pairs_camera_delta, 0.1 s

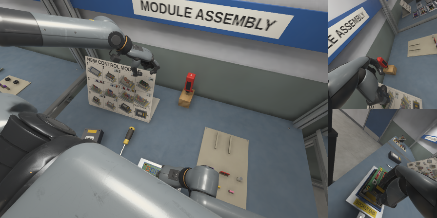R 14 302 593, -1 56 83, -94 -28 18, 16, tips 17 30 123, 25 62 125, 6 62 124, -13 42 57. L -77 -150 617, 0 57 82, -93 29 -20, 16, tips 18 -24 108, 26 -69 109, 6 -44 75, -13 -40 67. Base. Head 29 56. Camera 1619, 0 -56 -83

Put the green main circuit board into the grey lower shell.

R: position x=+1 y=-1 z=+6 rotation rx=+0.0 ry=-1.5 rz=+0.4 grip=-15 thumb thumb_x=+1 thumb_y=+18 thumb_z=-6 index index_x=-1 index_y=-10 index_z=-3 middle middle_x=+0 middle_y=-9 middle_z=-4 ring ring_x=+0 ring_y=+0 ring_z=+0 | L: position x=+0 y=+0 z=+0 grip=+1 thumb thumb_x=+0 thumb_y=+0 thumb_z=+0 index index_x=+0 index_y=+1 index_z=+0 middle middle_x=+0 middle_y=+0 middle_z=+0 ring ring_x=+0 ring_y=+0 ring_z=+0 | base forward=+0 left=+0 turn_left=+0.0 | head pan=-0.1 tilt=+0.0
